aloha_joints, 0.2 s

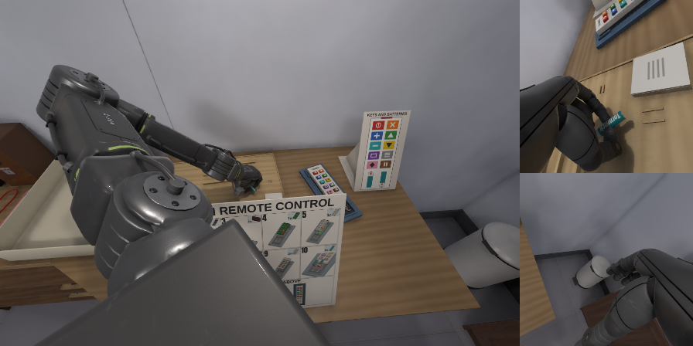R joints 123 49 -98 114 83 -81 66, 505 -160 380, 0 0 -100, 100 0 0, 81, tips 13 -10 103, 18 89 104, 3 89 105, -11 90 102, -24 88 86. L joints 52 100 -99 125 12 -27 79, 332 414 26, -1 0 -100, -100 -4 1, 1, tips 15 -28 90, 16 -47 92, 5 -37 54, -8 -35 48, -18 -34 44. Torso joints 693. Base. Head 53 49. Camera 99 63 600, 39 52 -76, 80 -61 0
[0.899, 1.752, -1.734, 2.183, 0.211, -0.474, 1.385, 0.02, 0.015, -0.028, 0.090, 0.016, -0.047, 0.092, 0.005, -0.037, 0.054, -0.008, -0.035, 0.048, -0.018, -0.034, 0.044, 2.142, 0.854, -1.714, 1.984, 1.444, -1.409, 1.145, 1.00, 0.013, -0.010, 0.103, 0.018, 0.089, 0.104, 0.003, 0.089, 0.105, -0.011, 0.090, 0.102, -0.024, 0.088, 0.086, 0.693, 0.000, 0.000, 0.000, 0.920, 0.861]

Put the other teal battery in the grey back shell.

[0.940, 1.698, -1.742, 2.216, 0.220, -0.694, 1.568, 0.01, 0.015, -0.032, 0.088, 0.016, -0.043, 0.090, 0.005, -0.037, 0.054, -0.008, -0.036, 0.048, -0.018, -0.034, 0.044, 2.142, 0.854, -1.714, 1.985, 1.444, -1.409, 1.145, 1.00, 0.013, -0.010, 0.103, 0.018, 0.089, 0.104, 0.003, 0.089, 0.105, -0.011, 0.090, 0.102, -0.024, 0.088, 0.086, 0.693, 0.000, 0.000, 0.000, 0.920, 0.861]
